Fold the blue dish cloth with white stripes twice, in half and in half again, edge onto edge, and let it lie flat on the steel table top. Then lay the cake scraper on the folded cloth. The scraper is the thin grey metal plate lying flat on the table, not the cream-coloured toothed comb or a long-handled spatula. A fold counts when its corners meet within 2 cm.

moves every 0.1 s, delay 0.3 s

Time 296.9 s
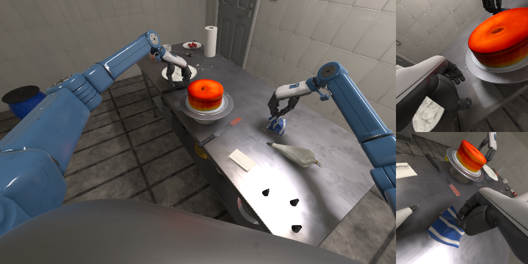C548 R608640407501600500412501547000t523562673i530581678m506576676r482575672l461579655e641601290 L473630465500600499408500460060t521474677i530393678m506393678r482392672l461390655e400574356

hold
hold
R508493495500502500500
R517488491501504500500
R526485488501505501500
R528488486500506501500
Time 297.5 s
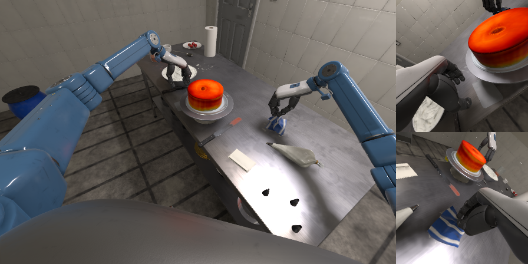C548 R608640407501600499411501547000t523562673i530581678m506576676r482575672l461578655e641601290 L473630465500600500408500460060t521474677i530393678m506393678r482392672l461390655e400574356

R530493486500506500500
R530498485500505500500
R528504485500504500500e511498486
R526509485500503500500
R523512486500502500500
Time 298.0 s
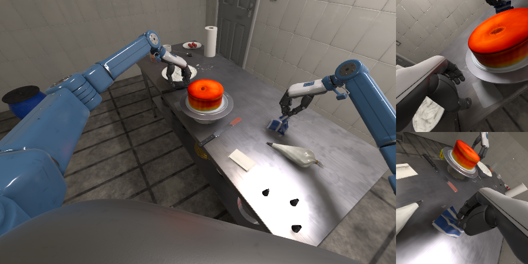C548 R620635402500600500416500554000t523562673i530581678m506576676r482575672l461578655e648600283 L473630465500600500408500460060t521474677i530393678m506393678r482392672l461390655e400574356

R520514487
R516515489
R513513491
R507507494
hold
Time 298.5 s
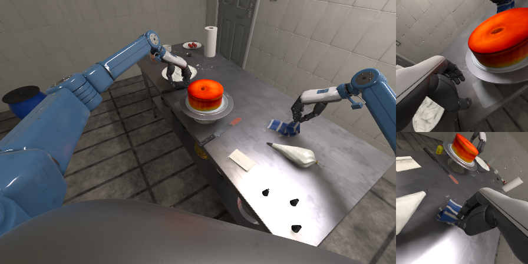C548 R633640395500600500419500558000t523562673i530581678m506576676r482575672l461578655e654601273 L473630465500600500408500460060t521474677i530393678m506393678r482392672l461390655e400574356

hold
hold
R499499499
hold
hold
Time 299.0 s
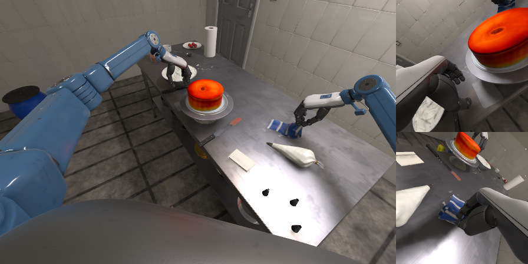C548 R637644392500600500419500558000t523562673i530581678m506576676r482575672l461578655e654602271 L473630465500600500408500460060t521474677i530393678m506393678r482392672l461390655e400574356

R499499499
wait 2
R496488502500499500500
R493477505500497500500
R491468508500496500500
R490467508500495500500
R493464507500494500500
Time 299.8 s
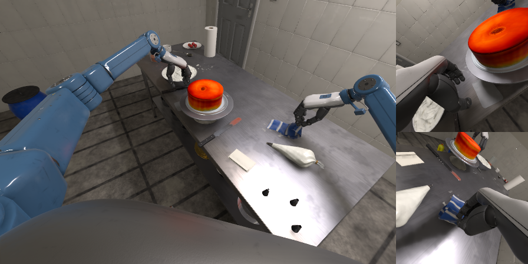C548 R636643393500600500419500558000t523562673i530581678m506576676r482575672l461578655e654601271 L473630465500600500408500460060t521474677i530393678m506393678r482392672l461390655e400574356

R497464506500494500500
R503464505500495500500
R509465503499495500500
R513465501500495500500
R513466500500496500500
